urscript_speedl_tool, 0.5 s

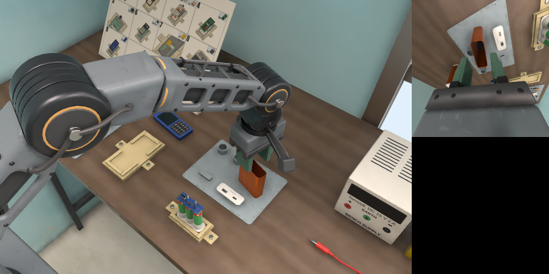R 95 621 489, 0 100 0, -82 0 -57, 39. Camera 732, -1 75 66, 100 1 0

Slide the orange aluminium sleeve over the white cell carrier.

speedl(in_tool([0.000, -0.002, 0.015, 0.00, 0.00, 0.00]), a=5)
rq_move(150)
